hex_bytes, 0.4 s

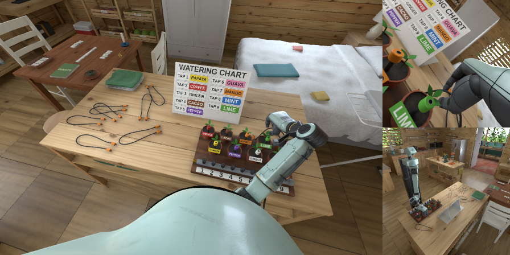R 404 631 476, 12 96 26, -16 -24 96, 9, tips 20 37 149, 21 76 150, 8 52 89, -13 48 80. Base. Camera 1548, 0 79 61, 100 0 0

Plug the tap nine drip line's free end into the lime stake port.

800800800800800800FB48008338018017BF801800800800800800800800800800
